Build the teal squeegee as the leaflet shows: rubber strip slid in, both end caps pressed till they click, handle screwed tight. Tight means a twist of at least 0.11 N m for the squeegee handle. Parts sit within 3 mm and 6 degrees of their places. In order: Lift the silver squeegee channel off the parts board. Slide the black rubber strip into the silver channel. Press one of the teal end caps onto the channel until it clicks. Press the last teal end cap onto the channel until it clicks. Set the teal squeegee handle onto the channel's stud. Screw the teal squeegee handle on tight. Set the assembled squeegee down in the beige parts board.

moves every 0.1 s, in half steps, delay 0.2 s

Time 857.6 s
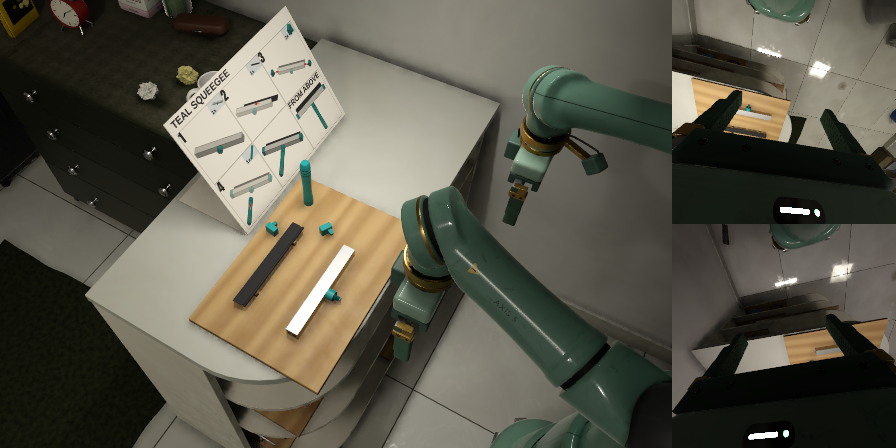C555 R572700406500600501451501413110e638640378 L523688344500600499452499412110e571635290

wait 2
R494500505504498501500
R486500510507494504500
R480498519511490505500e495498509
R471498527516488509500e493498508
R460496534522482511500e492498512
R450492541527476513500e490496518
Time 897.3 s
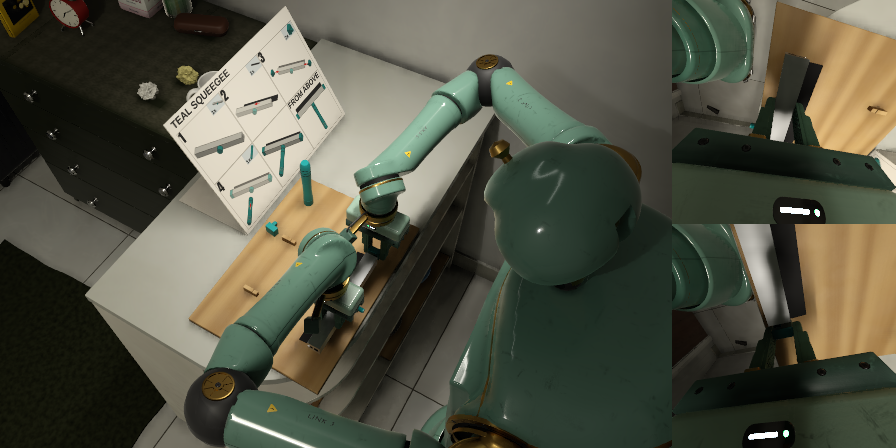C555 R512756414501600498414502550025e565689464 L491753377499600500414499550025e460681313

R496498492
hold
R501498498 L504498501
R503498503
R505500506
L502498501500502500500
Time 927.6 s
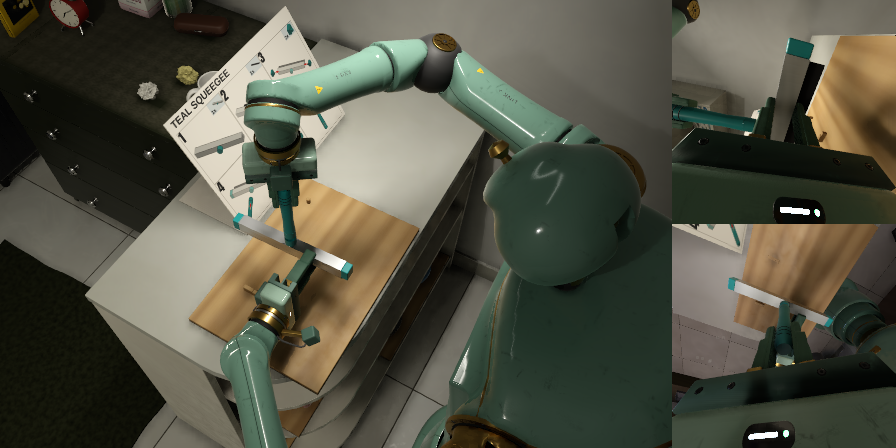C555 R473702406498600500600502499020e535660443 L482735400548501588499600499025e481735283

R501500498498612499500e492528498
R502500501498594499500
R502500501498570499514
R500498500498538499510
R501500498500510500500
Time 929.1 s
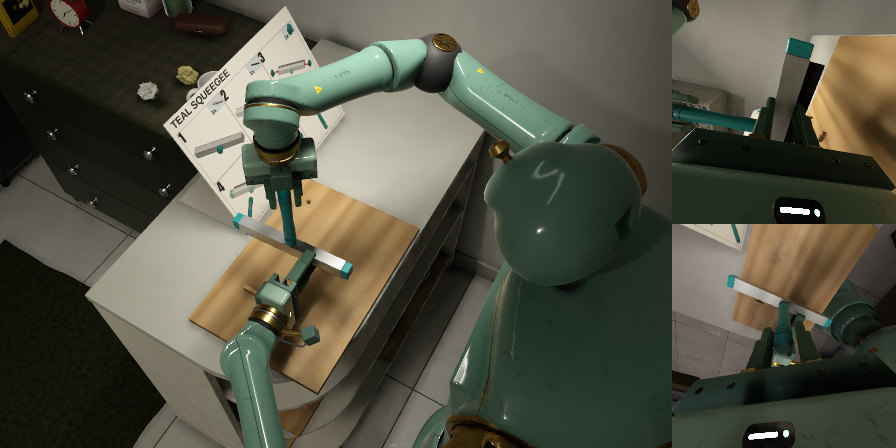C555 R473703406498600499597502523030e535660443 L482735400548501588499600499025e481734283

R503498499501384503500
R503498499499384502500
R502498501500386500500
R503498499502384501500
R501498498501384503500
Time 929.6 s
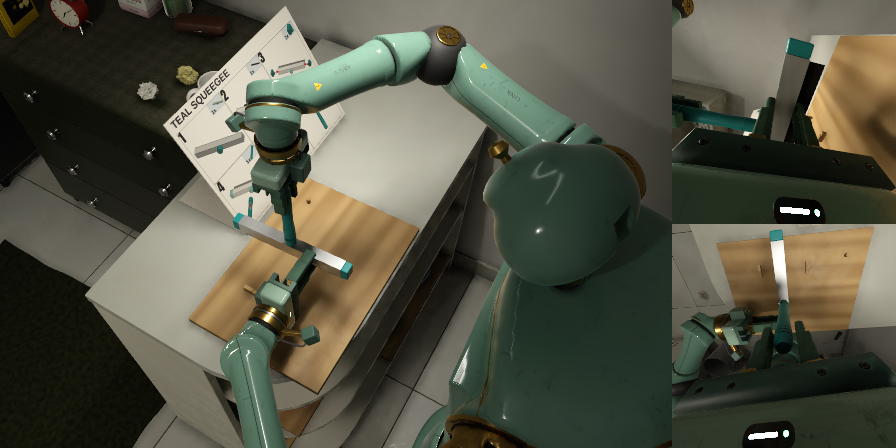C555 R473703406500600498528502596030e536657443 L482735400548502588499600499025e481735283

R501498498499384502500
R500498500500386500500
R498500499502384501500
R498498499501384503500
R500498500499384502500
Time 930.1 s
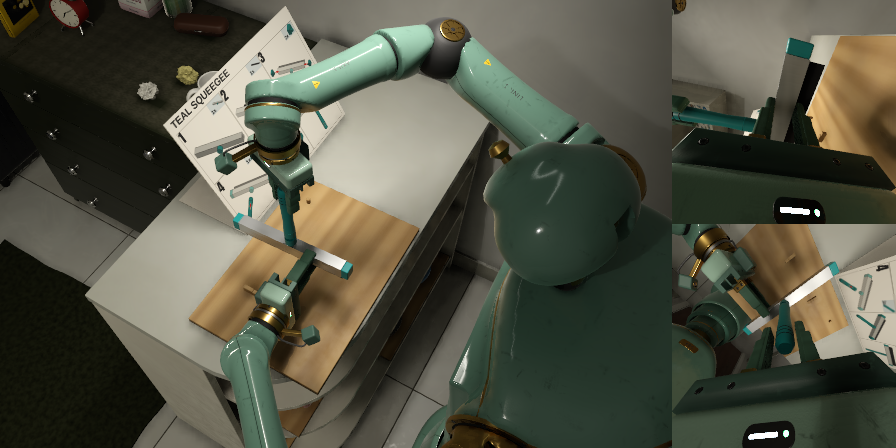C555 R473703406500600499423501564030e537652441 L482735400548502588499600499025e481735283

R502498501500386500500
R502500501502384501500
R503498499502384501500
R503498499500388500500
R503498499500406500500
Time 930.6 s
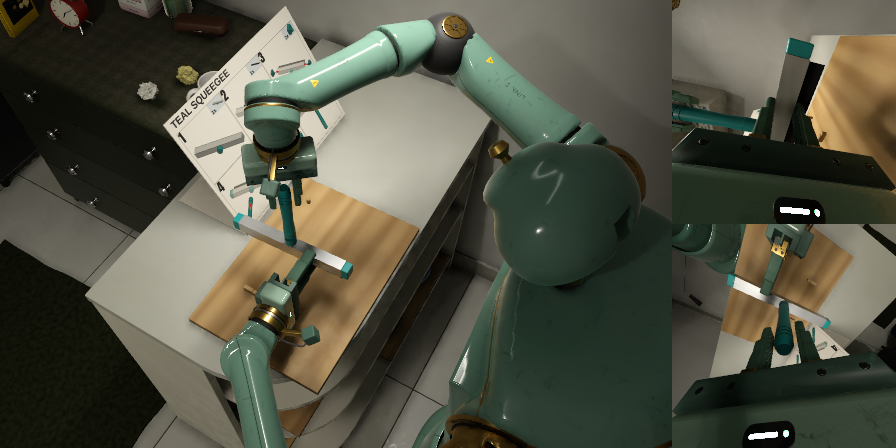C555 R473703406500600500403500474030e537649441 L482735400548502588499600499025e481735283

R500498500499428502500
R503498499500460500500
R502500501500486500470
hold
hold
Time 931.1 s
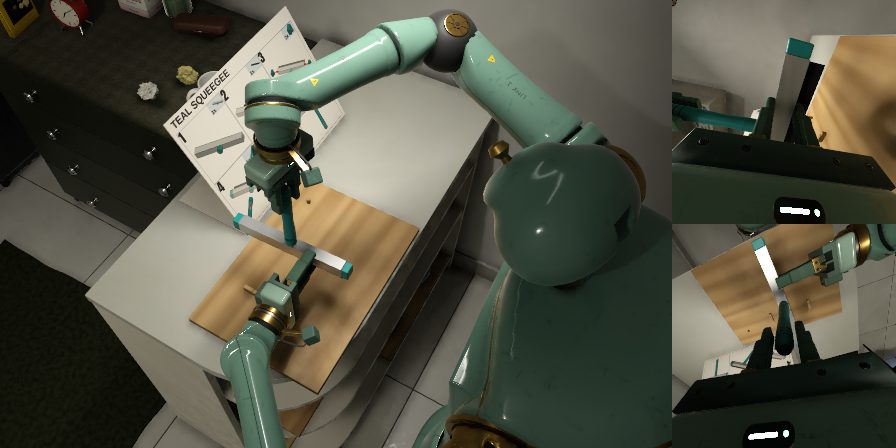C555 R473703406500600500439500421025e538648440 L482735400548502588499600499025e481735283

hold
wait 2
R501498498500526500500
R501498498500556500500e499510504
R503498499500584500500
R503500499500604500500
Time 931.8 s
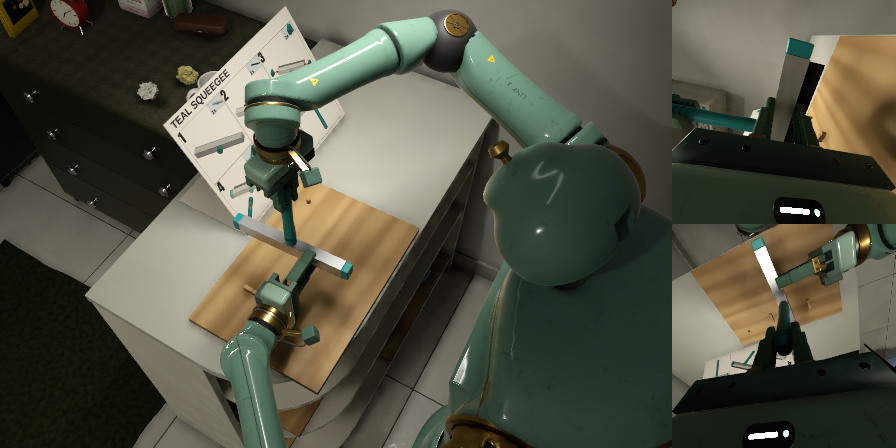C555 R473703406500600500429500429020e537648440 L482735400548502588499600499025e481735283

R502500501498612499500
R502500501498614499500
R502500501501614498500
R502500501501616498500
R503500499501616498500
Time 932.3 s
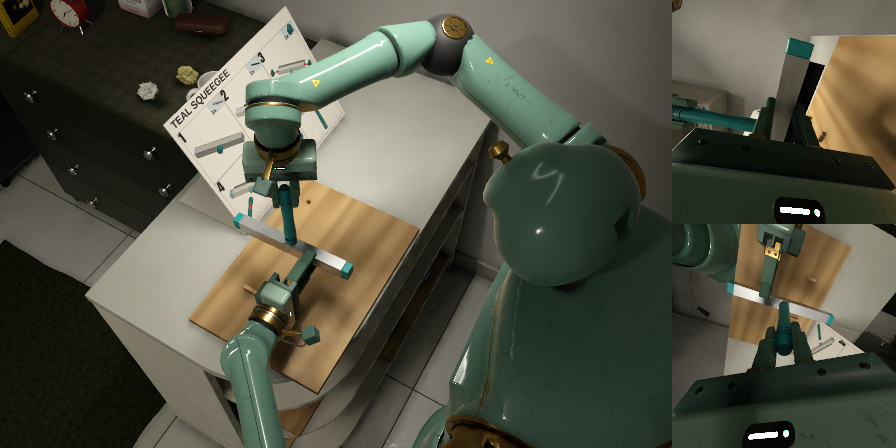C555 R473703406500600499402500517020e537651441 L482735400548502588499600498025e481735283

R503500499501616498500
R501500498499616497500
R501498498499614497500e495518503 Le501500498
R503498497499616497500
R504500499498616499500
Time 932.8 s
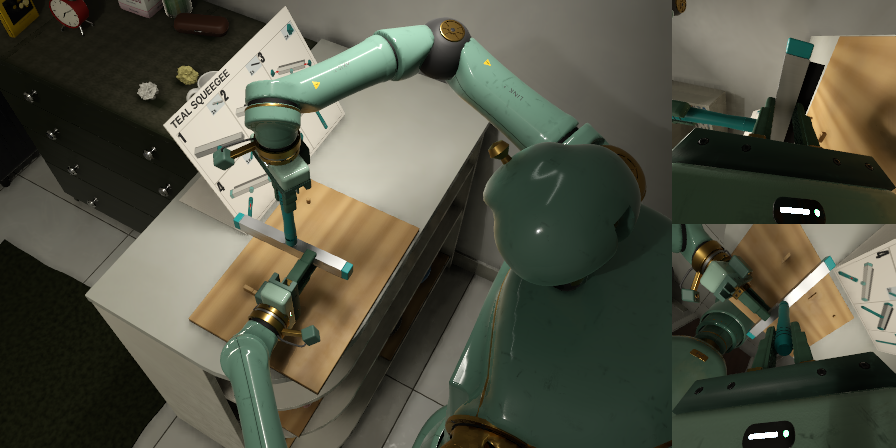C555 R473703406500600498457501590020e537653442 L482735400548502588499600498025e481735283

R504500499498616499500
R503500499499614497500
R501500498499616497500
R503500497499616497500
R503500499498614499500
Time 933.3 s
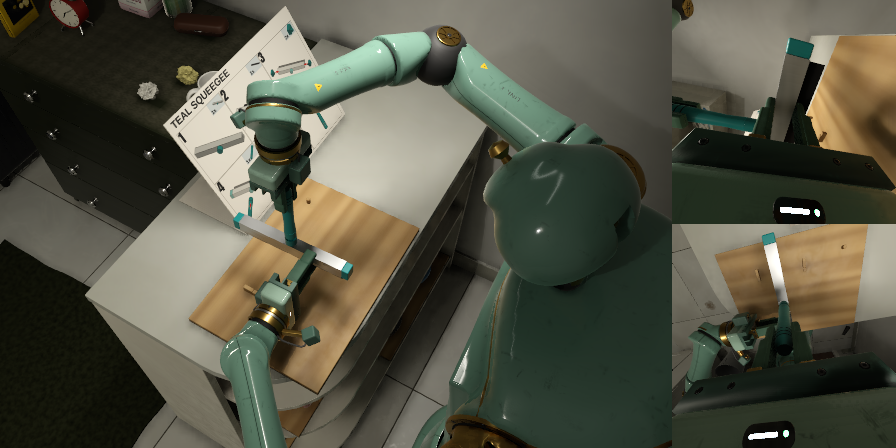C555 R473703407499600499557502582020e536657443 L482735400548502588499600499025e481735283

R503500499498614499500e495524503
R503500499498618499500e493528502
R503500497498616499500
R503500497498616499500
R503498497498612499500
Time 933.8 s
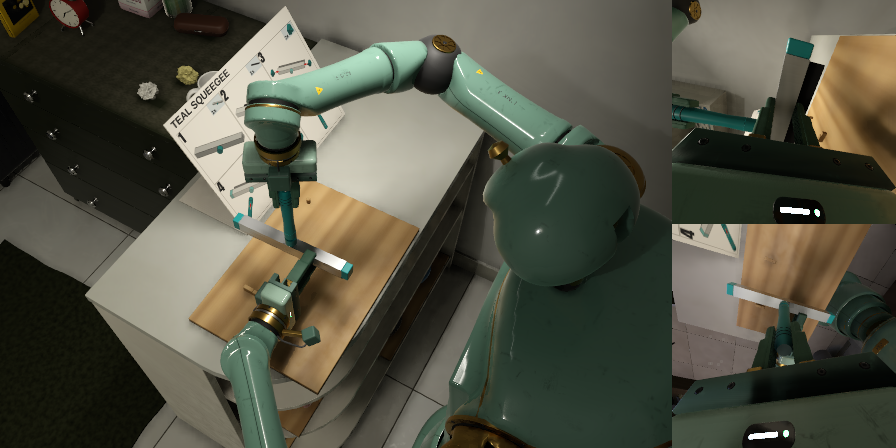C555 R474703407498600500598502480020e534663443 L482735400548501588499600499025e481735283

R501500498498594499500
R501500498498570499514
R503500499498538499510
R502498501498510499500
R502498501500476500500
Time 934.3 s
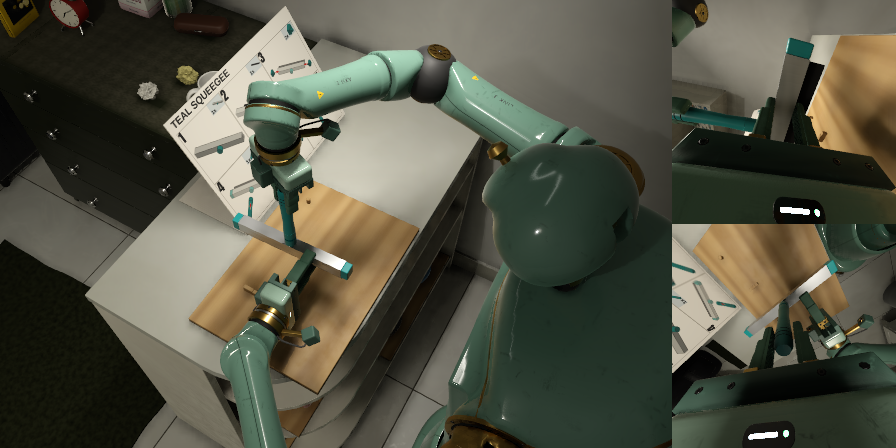C555 R474703406499600500554501416035e533667443 L482735400548501588499600499025e481735283

R500500500500446500500
R501500498502416501500
R501498498501396503500
R500496500499386502500
R500498500500384500500
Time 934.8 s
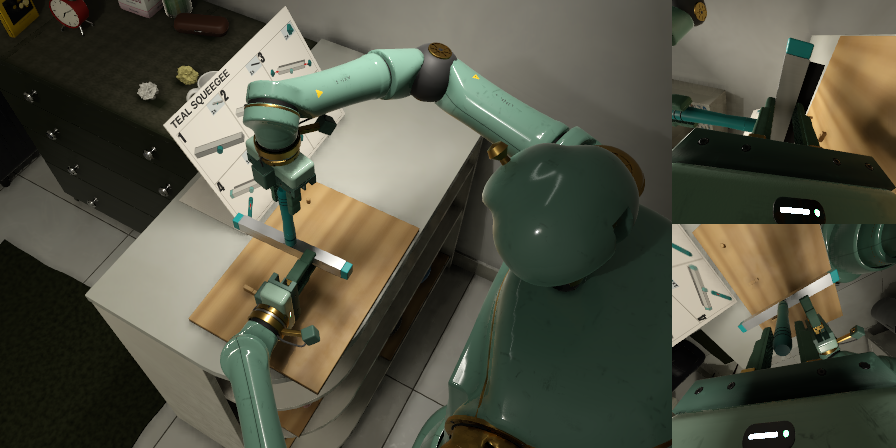C555 R474703406499600500583501444030e534664443 L482735400548502588499600499025e481735283

R500500500502384501500
R503500499501384503500
R503498499499384502500
R502498501499386502500e501490498
R500498500502384501500e504490499
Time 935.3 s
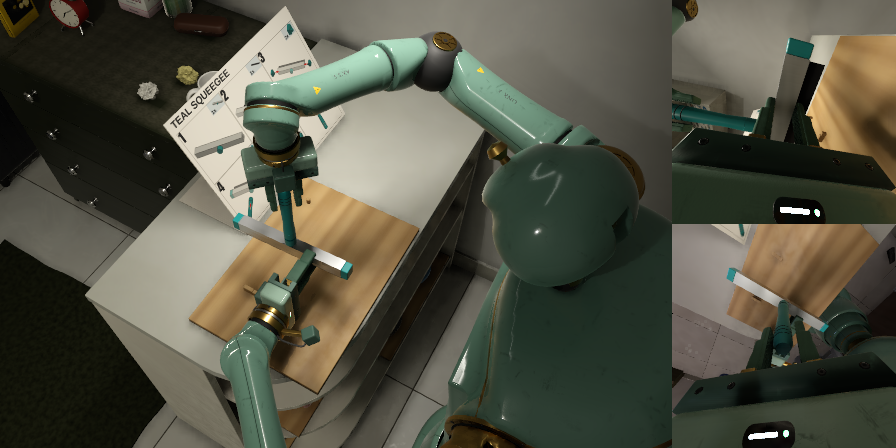C555 R473703406499600499594502535030e535659443 L482735400548501588500600499025e481735283

R502500501501384503500
R500500500500384500500
R500496500500384500500
R501498496501384503500
R503498497501384503500
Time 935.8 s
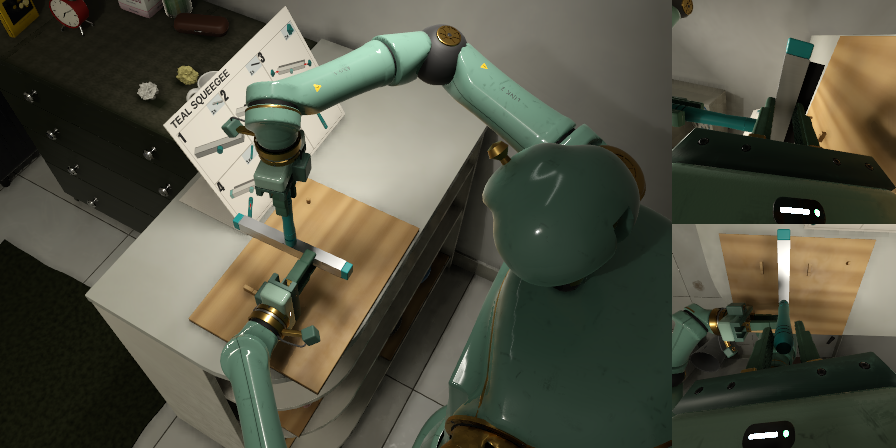C555 R473703406500600498517502599030e536656442 L482735400548502588500600499025e481735283

R502498501500384500500
R500500500500384500500
R500500500499384502500
R503500499499384502500
R503498499501384503500
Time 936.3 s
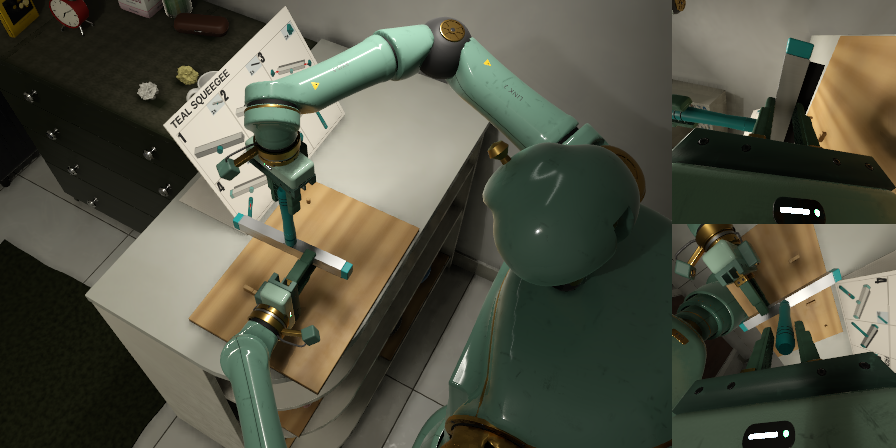C555 R473703406501600499422501563030e537652441 L482735400548502588499600499025e481735283

R503498499502384501500
R502498501502384501500
R502500501500388500500
R500498500500406500500
R500498500500428500500
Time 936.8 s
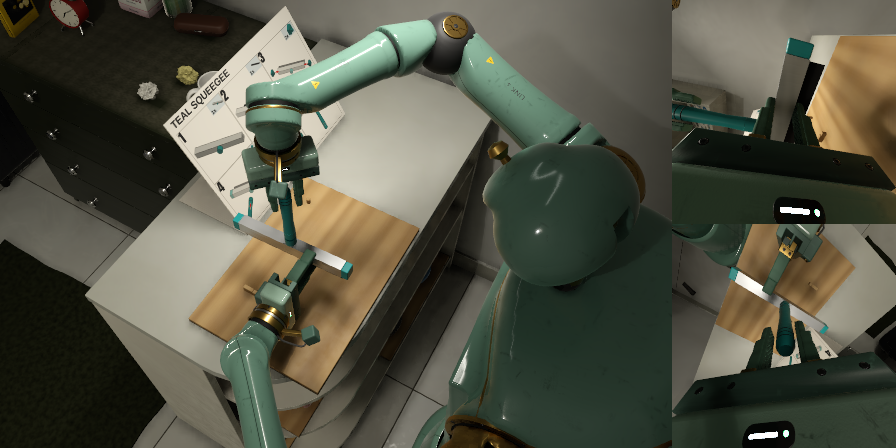C555 R473703405500600500407500463030e538649441 L482735400548501588499600499025e481735283

R501498498500460500500
R502498501500486500470
hold
hold
hold
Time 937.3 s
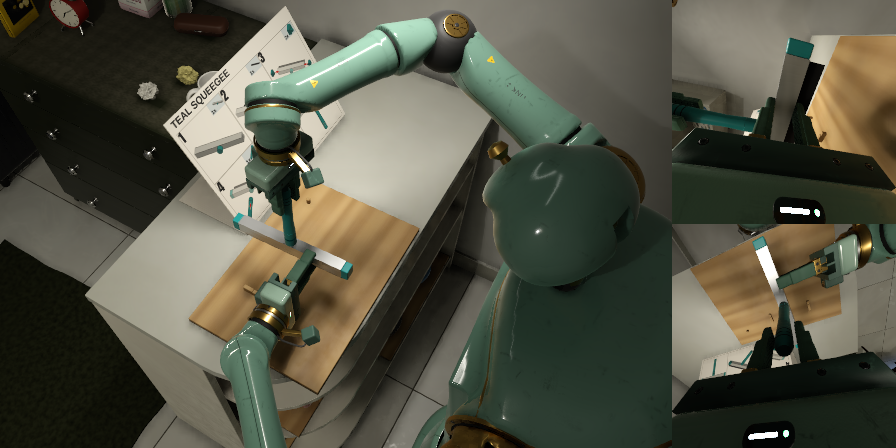C555 R473703405500600500440500420021e538648440 L482735400548501588499600499025e481735283

hold
hold
R500500500502526501500
R500500500500556500500
R500498500500584500500
R502498501500604500500e498512506
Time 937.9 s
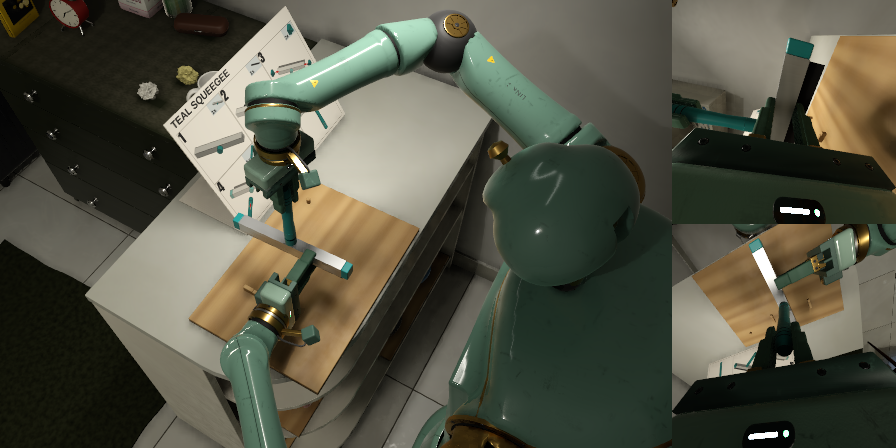C555 R473703405500600499425500433020e538648440 L482735400548502588500600498025e481735283

R503498499500614500500e496514505
R503500499501616498500
R500500500501616498500
R500500500501616498500
R502498501501616498500
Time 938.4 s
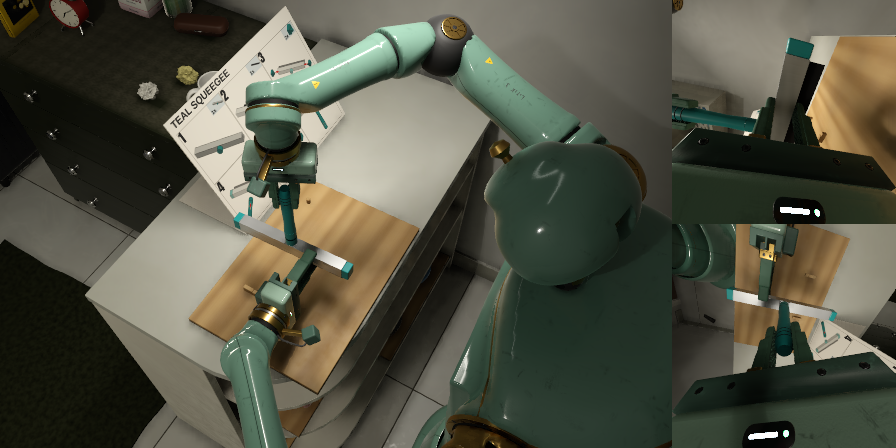C555 R473703406500600499404500527020e537651441 L482735400548502588499600498025e481734283

R504498499501614498500
R504500499499616497500
R503500499499618497500
R503500499499616497500
R505500497499616497500e495518503
